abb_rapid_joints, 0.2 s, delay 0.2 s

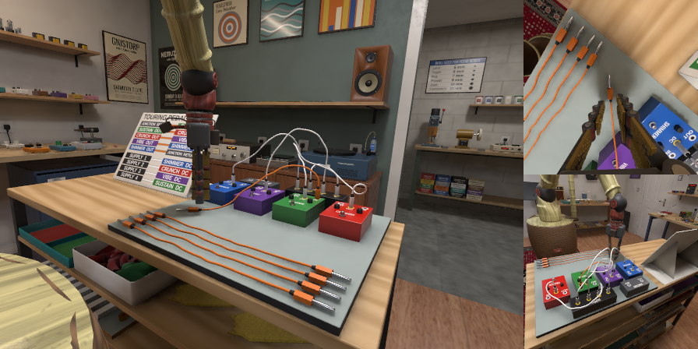R joints -28 39 2 101 0 38 75, 569 289 62, 0 0 -100, 73 68 0, 24. Torso joints 253. Camera 120 -207 253, 81 55 -20, 57 -82 4
MoveAbsJ [-28.1,39.0,2.2,100.9,-0.1,37.7,75.5], vmax, fine, tool0;
g_MoveTo 24.3;
Set_torso [253.5];

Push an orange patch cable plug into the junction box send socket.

MoveAbsJ [-28.4,41.3,3.6,100.2,0.3,34.7,75.3], vmax, fine, tool0;
